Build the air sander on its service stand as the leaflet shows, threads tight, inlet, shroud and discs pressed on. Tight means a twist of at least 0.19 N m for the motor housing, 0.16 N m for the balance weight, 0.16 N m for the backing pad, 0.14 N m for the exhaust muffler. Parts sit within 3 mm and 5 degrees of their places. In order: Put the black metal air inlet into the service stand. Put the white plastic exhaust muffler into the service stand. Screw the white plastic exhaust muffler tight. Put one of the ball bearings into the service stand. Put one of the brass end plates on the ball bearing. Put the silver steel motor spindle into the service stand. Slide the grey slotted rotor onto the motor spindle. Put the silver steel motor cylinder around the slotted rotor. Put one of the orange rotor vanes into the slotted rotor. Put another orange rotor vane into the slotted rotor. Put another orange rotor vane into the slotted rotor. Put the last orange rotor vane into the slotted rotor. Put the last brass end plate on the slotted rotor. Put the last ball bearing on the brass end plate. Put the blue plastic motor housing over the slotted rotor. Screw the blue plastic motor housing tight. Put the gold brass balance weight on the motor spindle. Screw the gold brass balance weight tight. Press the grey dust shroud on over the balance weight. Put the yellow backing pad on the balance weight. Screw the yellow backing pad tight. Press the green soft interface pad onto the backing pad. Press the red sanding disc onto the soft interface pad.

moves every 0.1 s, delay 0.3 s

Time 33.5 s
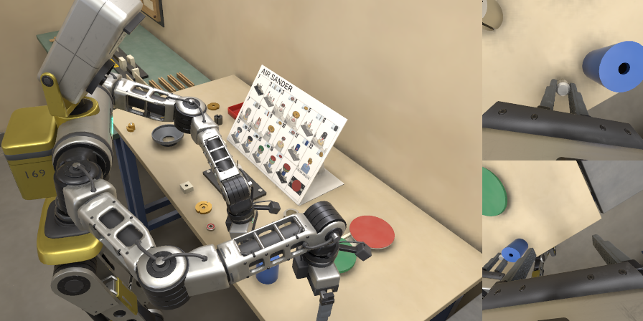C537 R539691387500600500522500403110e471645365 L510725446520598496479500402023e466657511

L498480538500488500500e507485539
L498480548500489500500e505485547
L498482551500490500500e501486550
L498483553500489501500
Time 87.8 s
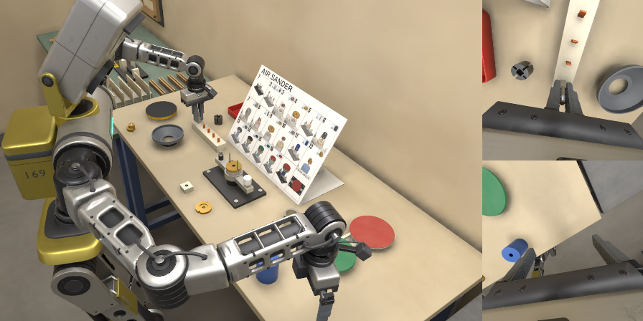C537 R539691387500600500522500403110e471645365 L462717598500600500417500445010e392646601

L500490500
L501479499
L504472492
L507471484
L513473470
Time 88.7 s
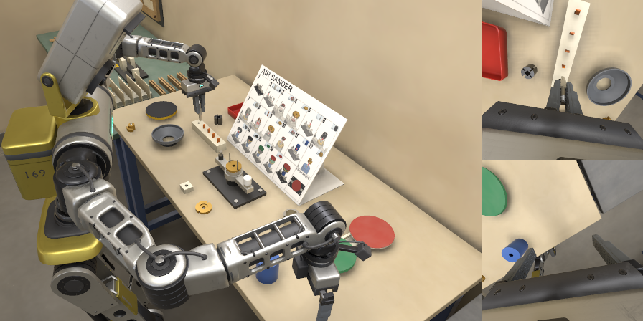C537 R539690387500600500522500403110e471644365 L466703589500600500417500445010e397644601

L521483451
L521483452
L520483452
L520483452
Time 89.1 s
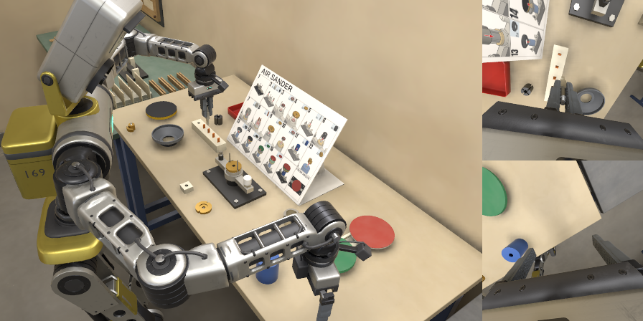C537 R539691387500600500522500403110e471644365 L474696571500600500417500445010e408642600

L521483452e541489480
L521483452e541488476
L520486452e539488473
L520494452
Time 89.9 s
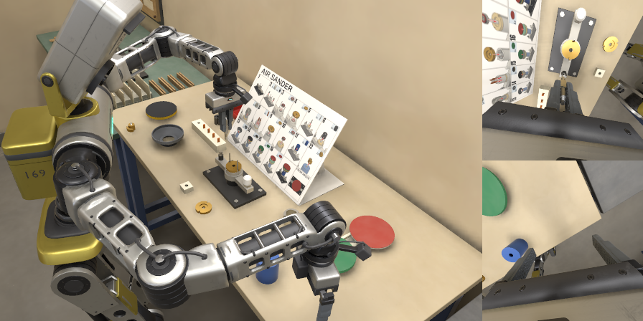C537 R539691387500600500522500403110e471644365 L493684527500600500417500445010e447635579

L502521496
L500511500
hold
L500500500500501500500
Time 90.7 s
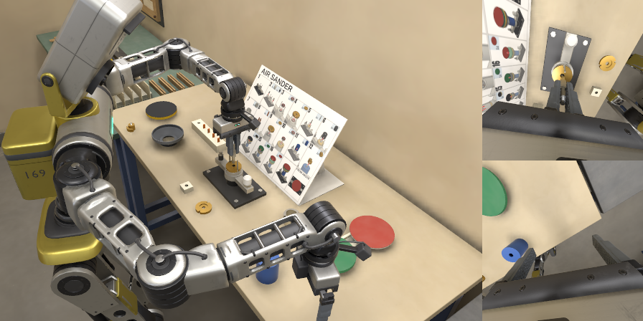C537 R539691387500600500522500403110e471644365 L496696519500600500416500445010e452641575

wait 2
L500504501
L500509501500499500500
L500511501
L500510500
L500506500
hold
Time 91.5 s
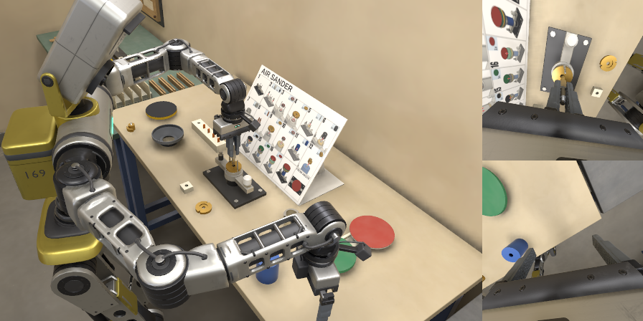C537 R539691387500600500522500403110e471644365 L496698519500600500416500445010e452642575

hold
L500504500
L500509500
L500511500
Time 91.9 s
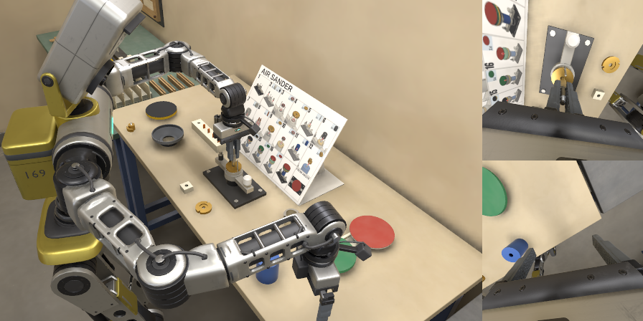C537 R539691387500600500522500403110e471644365 L496701519500600500417500445010e452643575

L500509500
L500505500
hold
hold
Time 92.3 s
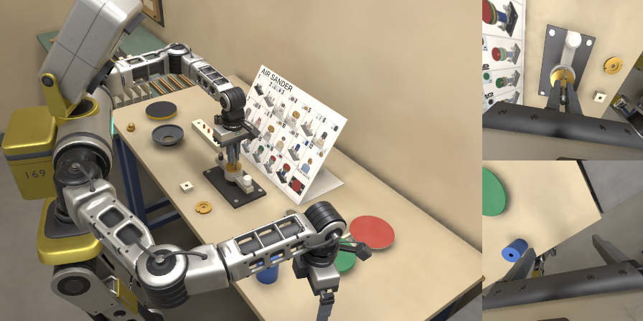C537 R539691387500600500522500403110e471644365 L496704519500600500417500445010e452645575

L500500500500500500516
hold
hold
hold
hold
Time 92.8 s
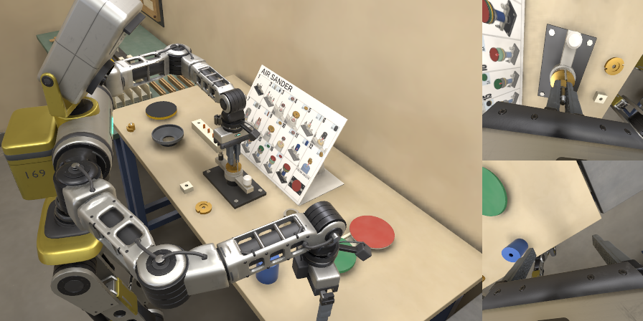C537 R539691387500600500522500403110e471644365 L496705519500600500417500445012e452645575

hold
L500491500500500500534
Re500501500 L500480500e500487500
L500470500
L500466501
L499474509500496500500
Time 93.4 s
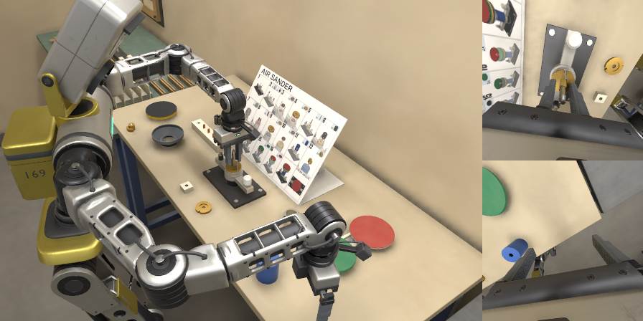C537 R539691387500600500522500403110e471644365 L496704519500600500417500445028e452645575

L497487519500492500500
L494499532500491500500
L492507543500492500500
L490512549500492501500e470505526
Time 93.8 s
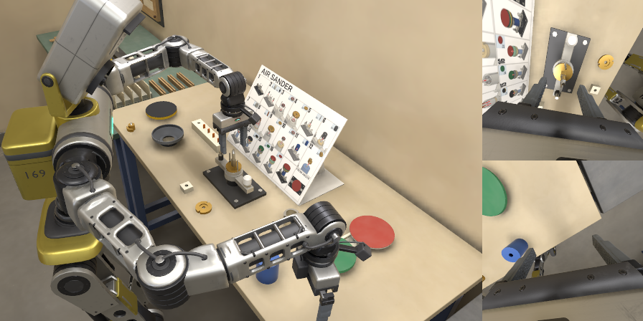C537 R539691387500600500522500403110e471645365 L496692520501600500418500443060e450638576

R500500500e500501500 L490514550500492501500e467504525
L491514550501492500500e469506521
L491514549501492500500e468507519
L491514550500491500500e471504515
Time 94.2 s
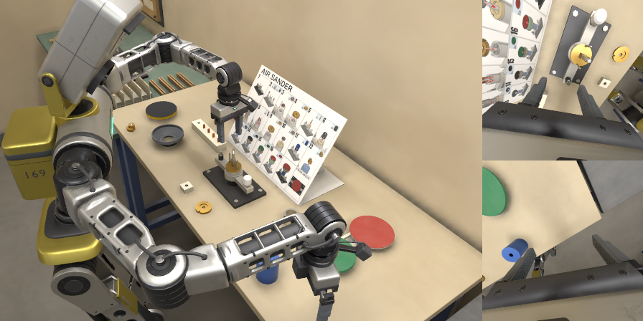C537 R539690388500600500522500403110e471644365 L492694540500600499427500432060e436640589

L490515550500491500500
L491514549500491500500
L491515549500491500500
L491515550501491500500
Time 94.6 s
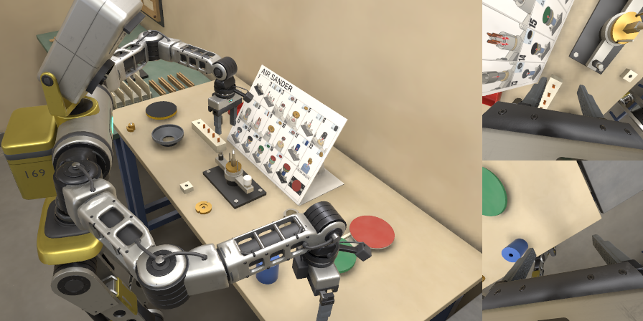C537 R539691387500600500522500403110e471645365 L488700561500600500436500423060e423643596

L491514550501491500500
L491514550500491500500
L491514549500491500500
L491513545501491500500
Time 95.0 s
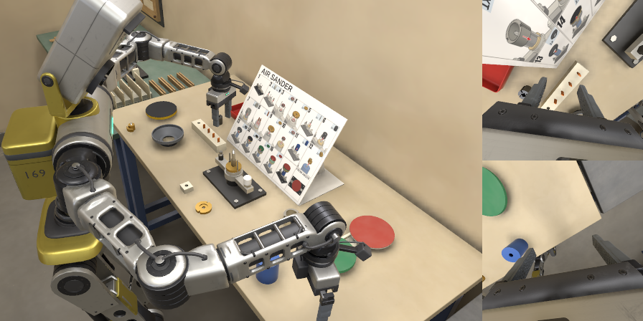C537 R539691387500600500522500403110e471645365 L485706580500600500446500416060e415645599

L493511540501492500500e493500501
L495508530500494500500e499497501
L497505519e500498500
L498503509501499500500e500501500
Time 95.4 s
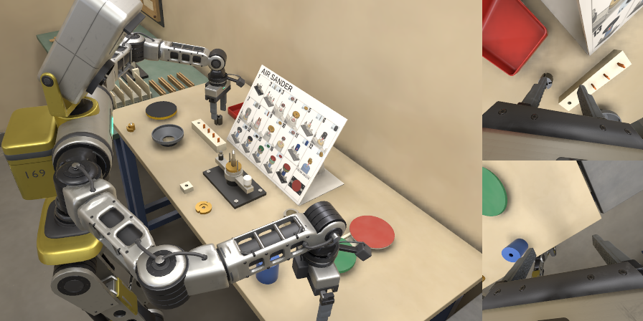C537 R539691387500600500522500403110e471645365 L481712601500600500458500409060e410647600

L499501503501499500500e499501500
hold
hold
hold
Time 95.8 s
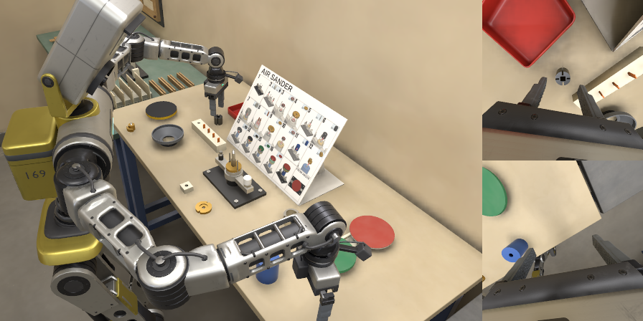C537 R539690387500600500522500403110e471645365 L479715610500600500463500407060e409646600

hold
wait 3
L500501500500498500500
L501502500500495500500
L501503499500491500500
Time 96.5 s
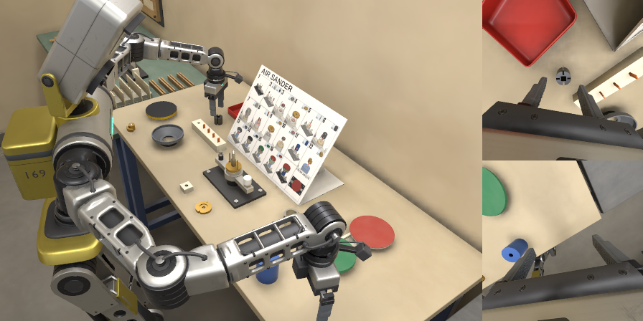C537 R539691387500600500522500403110e471645365 L479715610500600500463500407060e409646600

L501504499500488500500
L501505499500485500500
L501505499500484500500
L501505499500484500500
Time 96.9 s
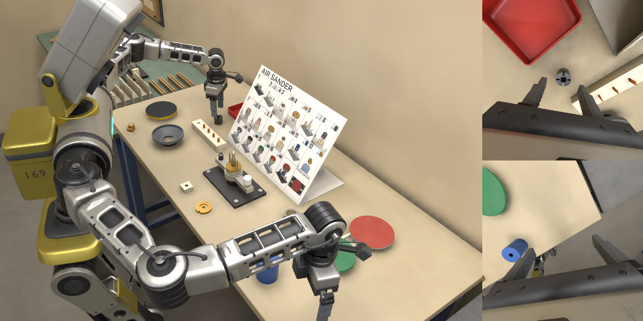C537 R539691387500600500522500403110e471645365 L479716610500600500473500404060e409647600

L501505499500485500500
L501508499500488500500
L501511500500491500500
L500514500
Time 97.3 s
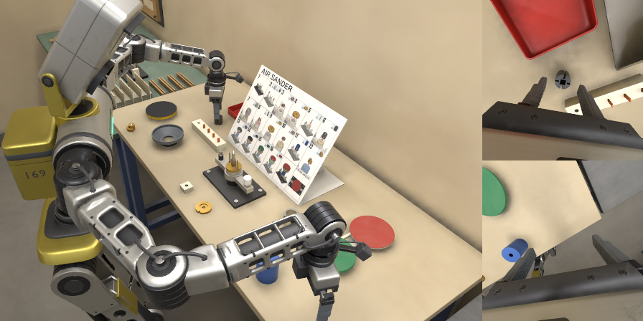C537 R539691387500600500522500403110e471645365 L480718610500600500498500400060e410648600

L500514500
L500509500
hold
hold
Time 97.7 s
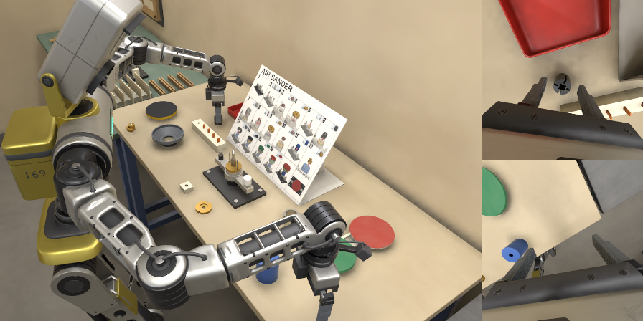C537 R539691387500600500522500403110e471645365 L480723609500600500507500400060e411649599

L500500500500500499460
L500500500500500499460
L499500500500500500460
L500500500500500500490
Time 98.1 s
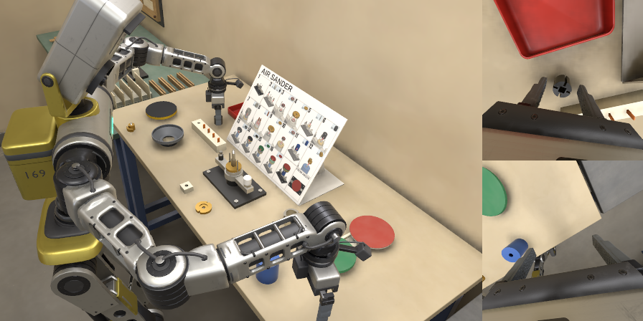C537 R539691387500600500522500403110e471645365 L480724609500600500506500400059e412650599

L500500500500500500490
L500500500500500500490
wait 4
L500493498500502500500
L501486494500505500500
L504479481500509500500
L506476467500512500500
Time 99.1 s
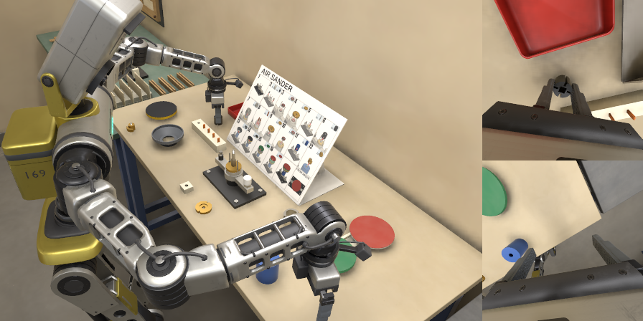C537 R539691387500600500522500403110e471645365 L480724609500600500506500400032e411650599

L508475458500511500500e505490500
L508476454500509500500
L508478452500510501500
L508479452499511501500
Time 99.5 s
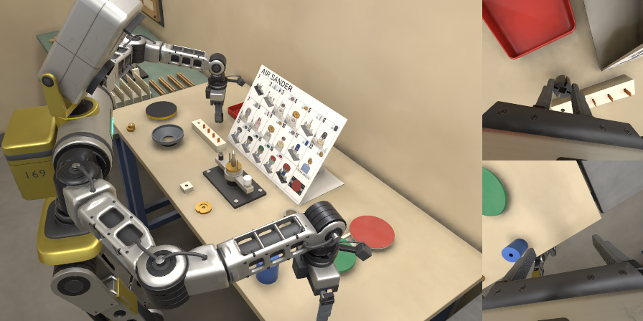C537 R539691387500600500522500403110e471645365 L482715599501600501492501400032e410648600

L509479452499512500500
L509478452500512500500
L509479452500512500500
L509479452499512500500
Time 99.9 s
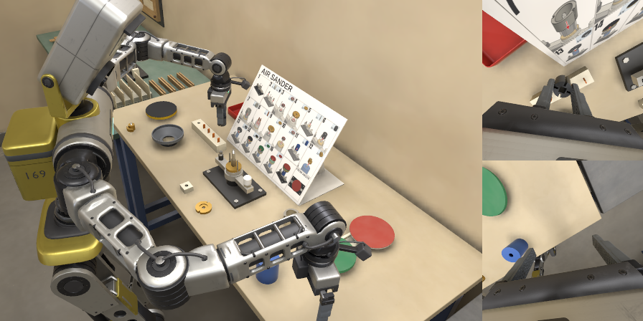C537 R539691387500600500522500403110e471645365 L485706579500600500477500403032e415644599

L508479452499512500500e526489488
L508479452500512500500
L509479451500512500500
L509480451500512500500
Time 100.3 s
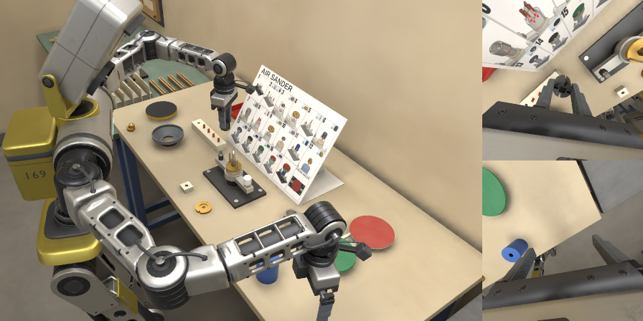C537 R539691387500600500522500403110e471645365 L490695556500600500458500409032e428641594

L509480452500511500500
L508483452500510500500e529490475
L508490456499511500500e526492475
L506498464499513500500e521497478
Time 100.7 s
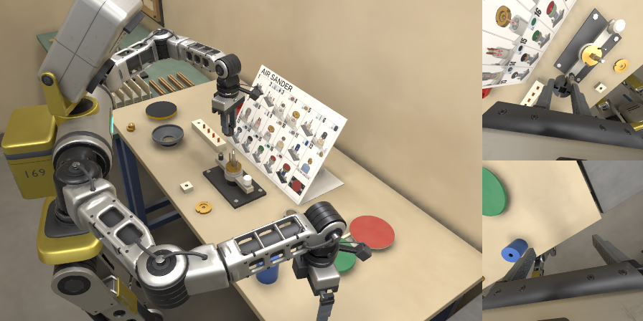C537 R539691387500600500522500403110e471644365 L493688537500600500444500417032e438638587

L504505478500511500500e512501487
L502509490500508500500
L501506497
hold
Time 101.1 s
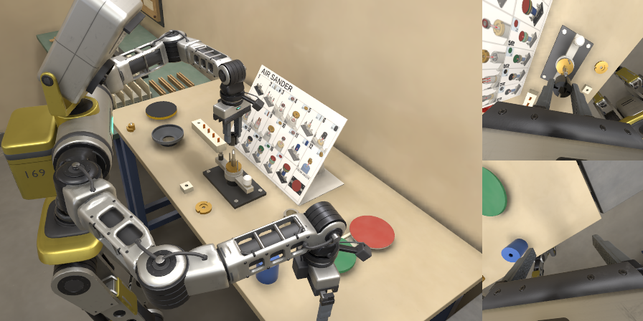C537 R539691387500600500522500403110e471645365 L496685519500600500429500429032e451635575

hold
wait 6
L500507500
L501515500500500499500
L500521500
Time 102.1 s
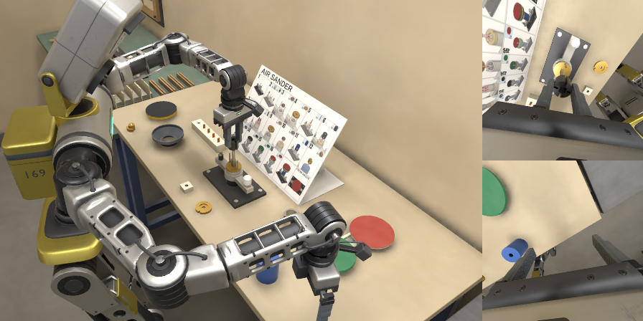C537 R539691387500600500522500403110e471645365 L496687518500600500427500432032e452636575

L500522501
L500519500
L500514500
L500513500
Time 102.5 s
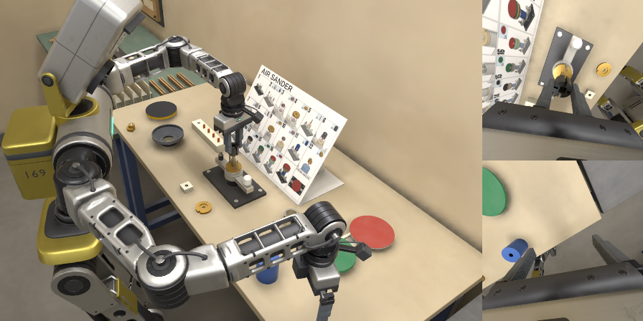C537 R539691387500600500522500403110e471645365 L496694518501600500427500432032e452639575

L500514500
L500514500
L500513500
L500507500
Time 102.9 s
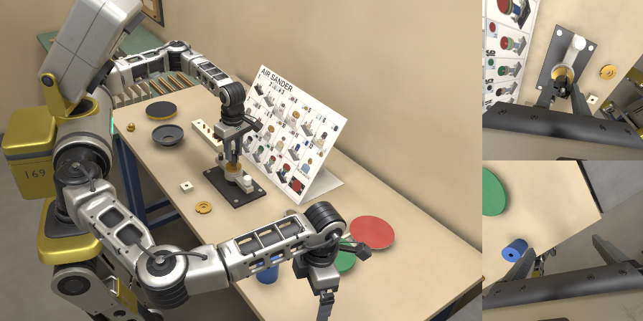C537 R539691387500600500522500403110e471645365 L497701519501600500427501432032e452642575

hold
hold
L500501500500500500514
hold
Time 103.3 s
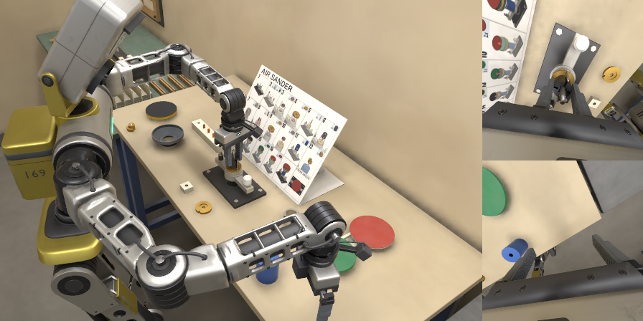C537 R539691387500600500522500403110e471645365 L497705519501600500427500432032e452645575

hold
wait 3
R500502508500500500465 L500490500
R500505519e501501502 L500479500e500487501
R500508531e508504508 L500469500e500482500
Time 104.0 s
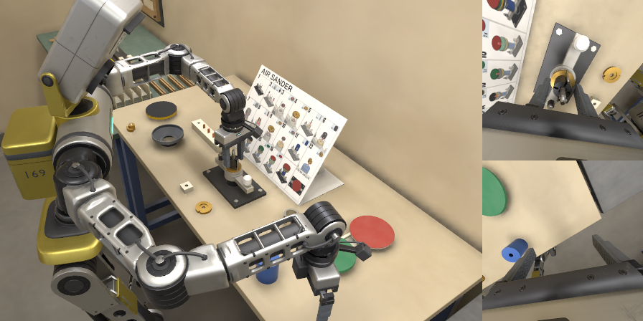C537 R539691387500600500522500403110e471645365 L497705519501600500427500432046e452645575

R500510539 L500466502500499500500e499483500
R500512545 L498473509500493500500e494489506
R500513548 L495485519500487501500e487493514
R500513550 L490493534500485501500e478496522
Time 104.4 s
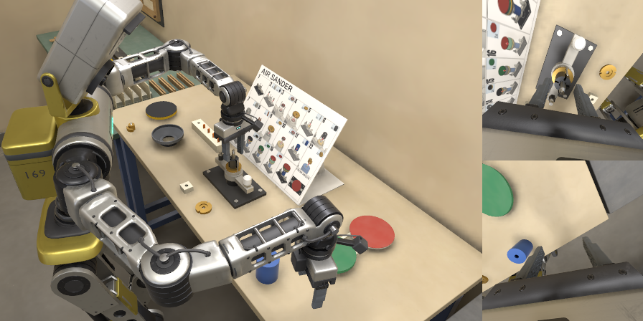C537 R539692395500600500522500403075e473645367 L496697519501600500427501432046e451641575

R500514550 L487497547500486500500e467499530
R500513550 L485499552500487500500
R501512549 L485501552500487500500
R501513549 L485502552500486501500
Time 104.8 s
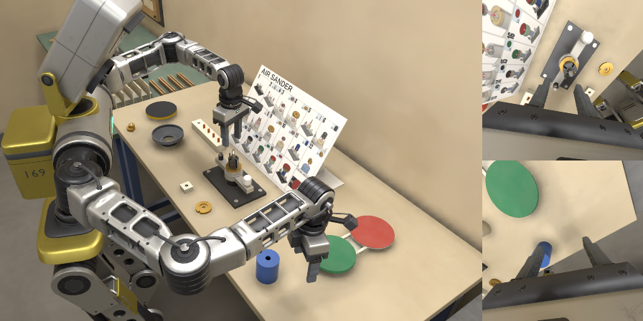C537 R539699418500600500522500403075e482649377 L493689529500600500441500419046e442637584

R500514549 L485503552500485501500
R500513549 L485503552500484500500
R500513549 L486502552501484500500
R500513550e510504539 L487502549501485501500e471500511
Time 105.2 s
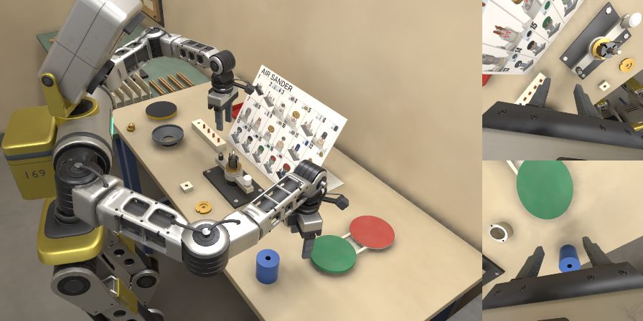C537 R540704437500600500522500403075e487651387 L488689549501600500456500410046e430639593

R500513549e508503541 L488502543500487501500e476499508
R501511545e505504541 L491501531500491500500
R500510539e502504536 L494501520501494500500
R500508528 L497501510
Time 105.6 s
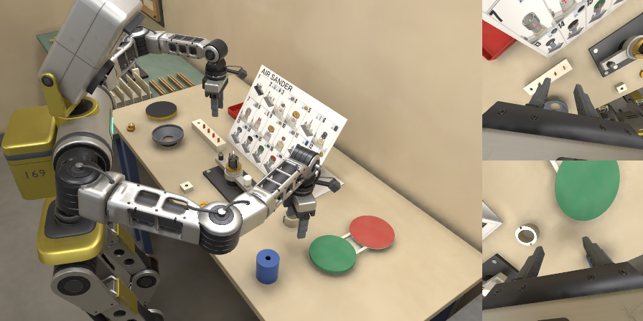C537 R539710461500600500522500403075e493655408 L481690574500600500480500402046e412640599

R500505518 L499500503500499500500
R500502509
hold
hold
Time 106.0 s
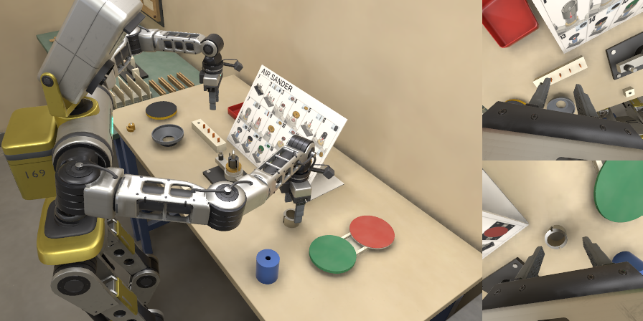C537 R539714475500600500522500403075e493656419 L479691581500600500488500401046e409640600

hold
hold
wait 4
R500503500500498500500
R500506500500495500500
